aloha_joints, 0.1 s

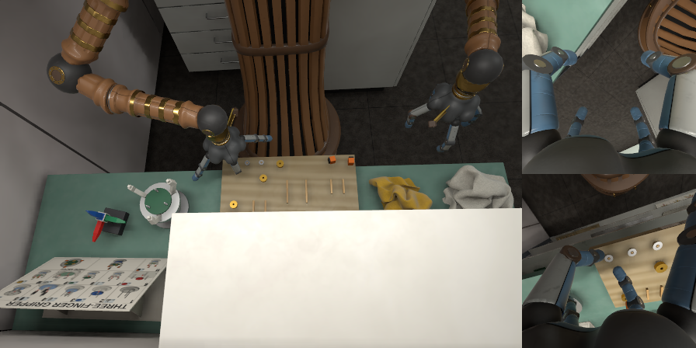R joints 61 61 -122 127 48 -86 48, 428 -168 58, 0 0 -100, 88 47 0, 30, tips 0 -25 179, 146 0 157, 0 25 179, -137 0 165. L joints -59 -55 67 130 50 -97 104, 340 500 109, 0 0 -100, -1 -100 0, 150, tips 0 85 179, 85 0 179, 0 -84 179, -84 0 179. Torso joints 498. Base. Camera 861 50 1125, -33 -10 -94, -1 99 -10
[-1.033, -0.964, 1.174, 2.272, 0.868, -1.694, 1.807, 0.77, 0.000, 0.085, 0.179, 0.085, 0.000, 0.179, 0.000, -0.084, 0.179, -0.084, 0.000, 0.179, 1.065, 1.069, -2.125, 2.216, 0.840, -1.492, 0.835, 0.15, 0.000, -0.025, 0.179, 0.146, 0.000, 0.157, 0.000, 0.025, 0.179, -0.137, 0.000, 0.165, 0.498, 0.000, 0.000, 0.000]

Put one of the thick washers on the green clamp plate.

[-1.033, -0.964, 1.174, 2.272, 0.868, -1.694, 1.807, 0.77, 0.000, 0.085, 0.179, 0.084, 0.000, 0.179, 0.000, -0.085, 0.179, -0.085, 0.000, 0.179, 1.065, 1.058, -2.140, 2.190, 0.830, -1.477, 0.825, 0.15, 0.000, -0.025, 0.178, 0.147, 0.000, 0.158, 0.000, 0.025, 0.178, -0.142, 0.000, 0.161, 0.498, 0.000, 0.000, 0.000]
